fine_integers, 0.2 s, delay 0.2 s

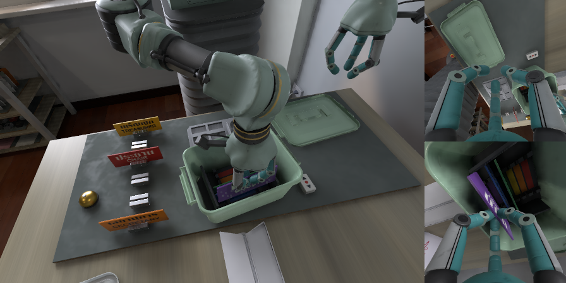R 644 -65 138, 2 3 -100, -61 79 1, 5, tips 0 -10 146, 11 6 147, -8 4 146. L 495 222 261, 0 0 -100, 99 12 0, 23, tips 0 20 146, 17 -10 146, -17 -10 146. Base. Camera 863 -173 554, -64 10 -76, 24 97 -7
64395,-6461,13830,-9988,29442,370,486,0,-1013,14553,1098,566,14678,-800,366,14552,49492,22214,26076,20861,23459,35,2345,0,1964,14642,1730,-953,14625,-1717,-984,14642,0,0,0

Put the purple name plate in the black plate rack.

64339,-6390,10209,-9988,29429,371,433,0,-1113,14553,836,384,14550,-756,531,14586,49497,22236,26065,20863,23469,47,2344,0,1954,14558,1716,-956,14629,-1721,-999,14638,-11,-4,3
